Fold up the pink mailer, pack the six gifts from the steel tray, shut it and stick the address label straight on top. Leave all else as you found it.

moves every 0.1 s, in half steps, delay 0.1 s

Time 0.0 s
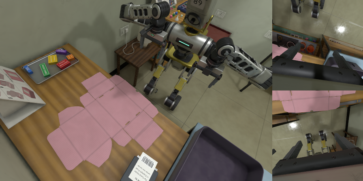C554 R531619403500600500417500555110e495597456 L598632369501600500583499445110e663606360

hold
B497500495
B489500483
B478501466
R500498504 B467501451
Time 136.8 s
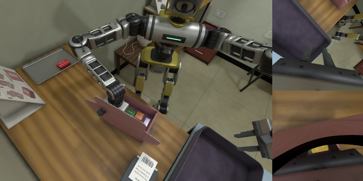C554 R492667328500600500412499547054e445605383 L610621288480597514510488599035e639572350

R500544500
R500534500
R500528500
R500516500
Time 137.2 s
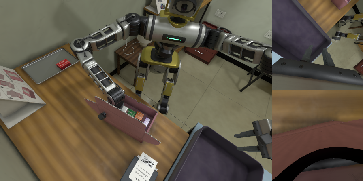C554 R492676328500600500412499547054e446609382 L610621288480597514510488599035e639572350

hold
hold
R500500500500500500514
R500500500500500500511
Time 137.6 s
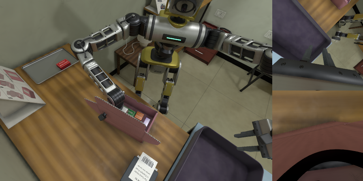C554 R492678328500600500412500547060e446610382 L610621288480597514510488599035e639572350

R500492500
R500448500
R498402500
R492382506500504500500e488448506
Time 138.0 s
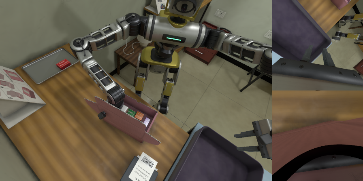C554 R492670328500600500412500547065e446608383 L610621288480597514510488599035e639572350

R480392518500510502500
R451432545498524504500
R424474570498538504500
R408498582498546504500
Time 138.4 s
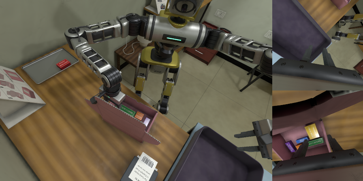C554 R485652335498600499418499557065e441599388 L610621288480597514510488599035e639572350

R406502584498546504500
R408504584498546504500
R408504584498546506500
R408502584498546506500
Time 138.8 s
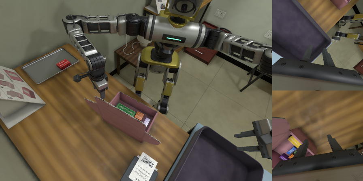C554 R465652353494600498442499582065e431599412 L610621288480597514510488599035e639572350

R408502584498546506500
R408504586498546506500
R408506586498546504500
R406508586498546504500e522494604
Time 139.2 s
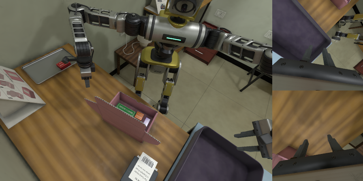C554 R445653371490599498473499596065e430596438 L610621288480597514510488599035e639572350

R406510586500546506500
R408514586500546506500
R408516586502546506500
R406518584502546506500e527498555
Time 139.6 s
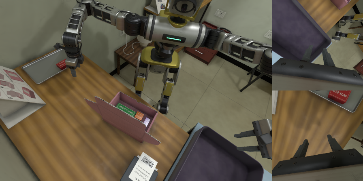C554 R425655389486599502508499600065e436595458 L610621288480597514510488599035e639572350

R406520584502546506500
R408520584502546506500
R410520584502544508500
R416520576502542508500e510500516
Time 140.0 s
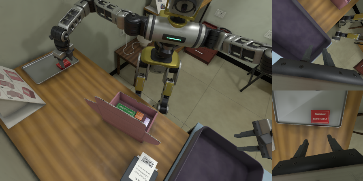C554 R405659407484598509541499591065e441593468 L610621288480597514510488599035e639572350

R427516566502536506500e502506504
R457510539500522502500
R484504514
R498500500500500502500
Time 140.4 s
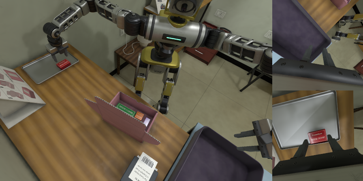C554 R392662419484598513560499580065e442594470 L610621288480597514510488599035e639572350

hold
hold
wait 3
R502500498
hold
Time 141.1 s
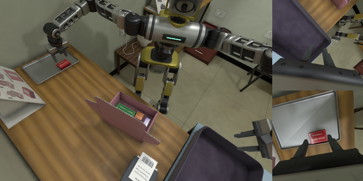C554 R392662419483598513559500581065e442594470 L610621288480597514510488599035e639572350

hold
hold
R500528500500500500524
R500552500
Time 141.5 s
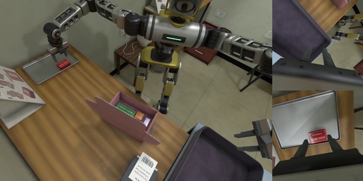C554 R392663418483598513559500581065e442594470 L610621288480597514510488599035e639572350

R500556500
R500548500e492510488
R500538500e496512494
R500530500
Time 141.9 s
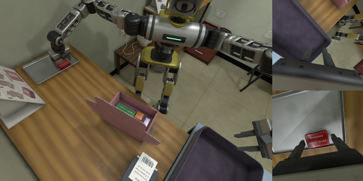C554 R393674418483598513559500581089e440595467 L610621288480597514510488599035e639572350

R500518500
hold
hold
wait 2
R500500500500500500480
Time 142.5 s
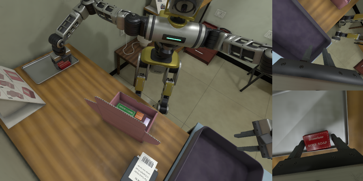C554 R393677418483598513559500581089e440596466 L610621288480597514510488599035e639572350

hold
hold
hold
hold
R500500500500500500493
R500500500500500500504
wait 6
R500446498
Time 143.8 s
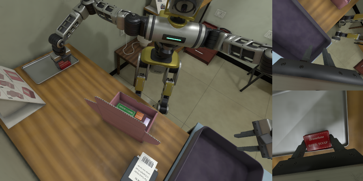C554 R393677418483598513559500581075e440596466 L610621288480597514510488599035e639572350

R506398492500496500500
R535400471500486500500e512488518
R567432444502474498500e504500508
R586460424502464500500
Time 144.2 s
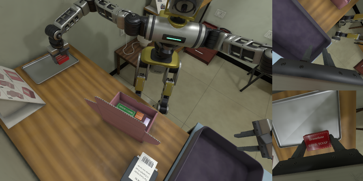C554 R395662416482598512556500583075e442593470 L610621288480597514510488599035e639572350

R594476416500460500500
R598484416500460498500
R598486414500460498500e473508453
R598486414500460500500e471512443
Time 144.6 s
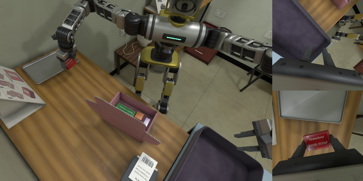C554 R415655399480598507531500595075e439593466 L610621288480597514510488599035e639572350

R596486414500460500500e468510429
R596488416500460498500e468512419
R596488414500458498500
R596490414500458500500
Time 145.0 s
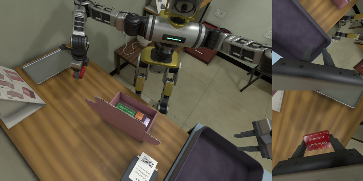C554 R435653381479598501501499600075e433595451 L610621288480597514510488599035e639572350

R598494414500460500500
R598496414498460498500
R598498414500460498500
R596498414500460500500
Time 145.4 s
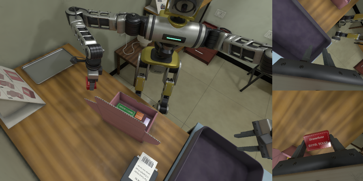C554 R456651362479598495471499596075e429598427 L610621288480597514510488599035e639572350

R596498414500458500500e527504375
R598500412498458500500
R598500412498458500500
R598500414498460498500
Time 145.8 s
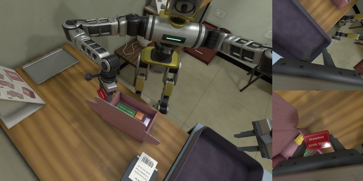C554 R477651344482598489444499583075e435599400 L610621288480597514510488599035e639572350

R598500414500460498500
R598502414500460500500
R594504418498460500500
R579512432498466498500
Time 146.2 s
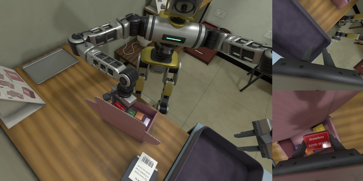C554 R498651325486598485422499562075e449600378 L610621288480597514510488599035e639572350

R555520453498476498500
R527516475
R508506492500496500500
hold
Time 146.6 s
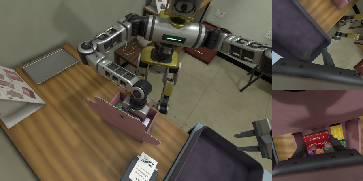C554 R511654315490598482412499547075e459602368 L610621288480597514510488599035e639572350

hold
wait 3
R498500502
hold
hold
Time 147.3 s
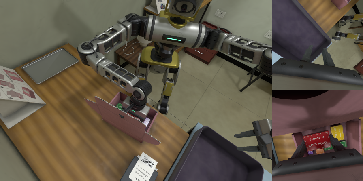C554 R511654315490598482411499547075e459602368 L610621288480597514510488599035e639572350

hold
R500528500
R500558500
R500572500
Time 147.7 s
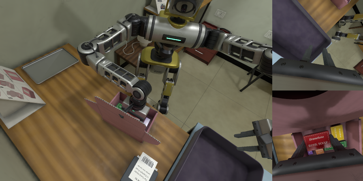C554 R511656315490598482412499547075e459603369 L610621288480597514510488599035e639572350

R500568500
R500558502
R502546502
R500534500
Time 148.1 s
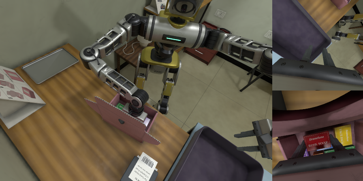C554 R511671315490598482412499547075e460609369 L610621288480597514510488599035e639572350

R500528498
R500516498
hold
hold
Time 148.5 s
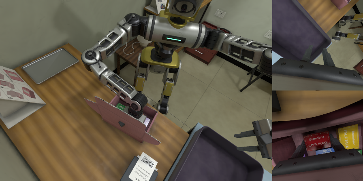C554 R511677315490598482412499547075e461612369 L610621288480597514510488599035e639572350

hold
hold
R500500500500500500514
R500500500500500500511
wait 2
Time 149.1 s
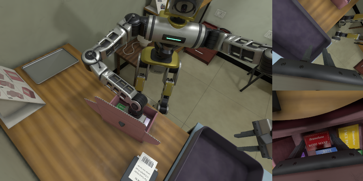C554 R511677315490598482411499547086e461612369 L610621288480597514510488599035e639572350

R498472500
R498424500
R498388504500504498500
R496378514502512498500
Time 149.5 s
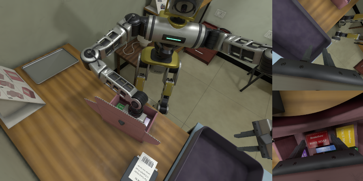C554 R511670315490598482411499547086e460609369 L610621288480597514510488599035e639572350

R493394532506524494500
R491420554512542488500
R488440568516552486500
R486450570516556484500
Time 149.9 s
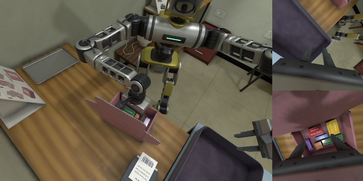C554 R510648321492599487421502562086e456600371 L610621288480597514510488599035e639572350

R486452570516558484500
R486454572516558484500e463484537
R488454572518558484500e463482543 Le500494500
R488452572518558484500
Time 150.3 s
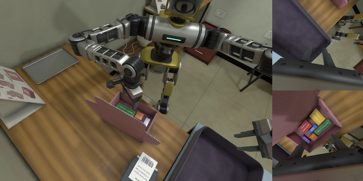C554 R506637337501600499453501588086e448597378 L610621288480597514510488599035e639572350

R491464556514546488500
R495482528
hold
hold
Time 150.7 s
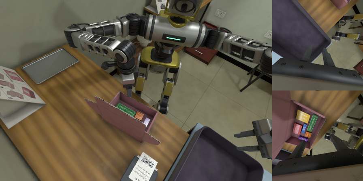C554 R504629348511599506482496598086e443595386 L610621288480597514510488599035e639572350

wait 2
B500500499
B500500491
R500500500500502500500 B500500476
B500500459
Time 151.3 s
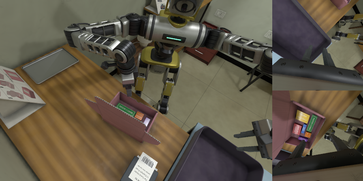C554 R504629348511599506482496598086e442595386 L609621287480597514511488599035e638572350

L496500500 B500500445
R498500502 L496500500 B500500436
B500500433
L498500500 B500500434
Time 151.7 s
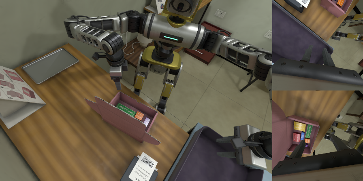C554 R491629358511599505498496600086e436595405 L586621282482597517526488596035e624572339

B500500439
B500500449
L502500500 B500500464
L504500498 B500500482
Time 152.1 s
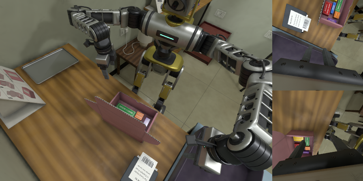C554 R478629372512599502516496599086e433595428 L558621280486597520542488590035e606572329

R502500498
L504500500
hold
hold
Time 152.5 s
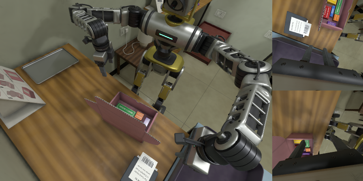C554 R477629374512599502519496598086e433595432 L553621280486597520545488588035e603572327

hold
hold
R487486458502508498500
R476474417502516494500 L500500500
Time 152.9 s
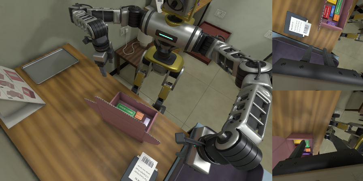C554 R477629373512599502520495598086e433595432 L554621280486597520545488588035e603572328

R472468397502520492500
R472468397502522492500 L494500502
R472466399502522494500e536462429 L466500513
R470466399502520494500e543454433 L434500521
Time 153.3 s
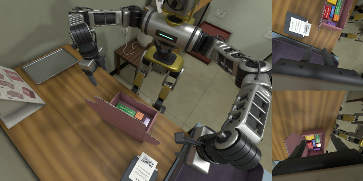C554 R471622352519598502534492594086e438592418 L552621280486597520545488588035e603571328

R468472399502518494500 L427500524500502500500
R466482403502518494500 L434500521
R468502417500512498500 L448500517
R470522433 L460500515
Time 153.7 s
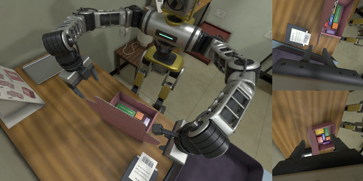C554 R464617331524597502545487588086e449585402 L538621285487597520546488588035e594572328

R479522460 L478500508
L492500502
hold
hold
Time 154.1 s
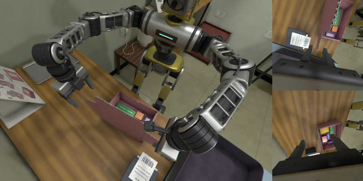C554 R461620324523597501546488588086e457584393 L534621286486597520546488588035e590572329

R502520498500502500460 L498518504500500500495
R508538498500500500460 L496536508
R510540500500500500463 L496540508
R508532500 L496534506
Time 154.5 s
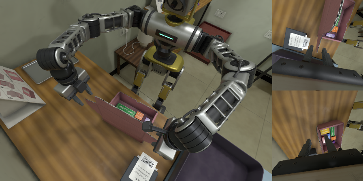C554 R462625324523597501546488588032e456586394 L533626287487597520546488588030e591573328

R506528500 L496528506
R506526500 L496526504
R504516500 L498516502
R500506500
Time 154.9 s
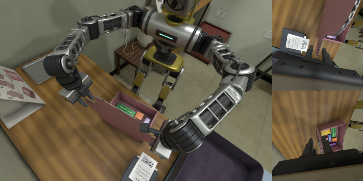C554 R464631324523597501546488588031e455590395 L533632288487597520546488588030e592575327

hold
R500500500
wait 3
R500500498
hold
hold
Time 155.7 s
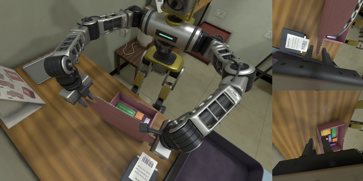C554 R463632324523597501546488588031e455590395 L532632288486597520546488588030e593575327

hold
R502498500500498500470 L500500500500500500470
hold
R500500500500500500500
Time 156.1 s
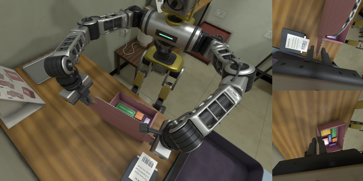C554 R464631324523597501546488588003e455590395 L532632288486597520546488588009e593575327

hold
hold
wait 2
R504500506500518502500 L502500506498482498500
R508498512502538504500 L504498512498462496500
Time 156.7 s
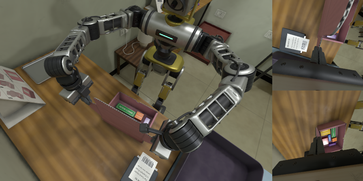C554 R464631324523597501547488588002e455590395 L533632288486597520545488589002e592575327

R510498514502546504500 L504498516498456494500e530470509
R512498512502546504500 L504500518498456494500
R512498512502544504500 L502500518498454494500
R512498510502546504500 L500498518498454494500e524490503
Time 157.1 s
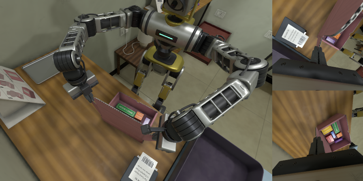C554 R466631327519598495573490568002e450590400 L534631292484598513514489598002e599570328

R514498508502546504500 L498498518498456494500e518490504
R514498508502546504500 L498500518498456494500e514484508
R516498510500546504500 L498500522496456496500e516486506
R520500512496544506500 L499500524494456498500e520486508
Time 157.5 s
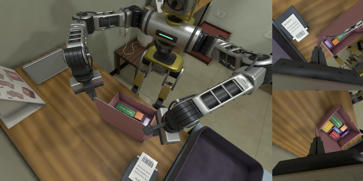C554 R469631329513599491591492540002e447590403 L533631295484599505480491598002e603567329

R524502515492544506500 L501502528490456500500e526482509
R526502519490542508500 L503504534488458504500e530484509
R528504521486542508500 L505506536488458506500e528482511
R528506521484542506500 L503506534486458506500e522486510
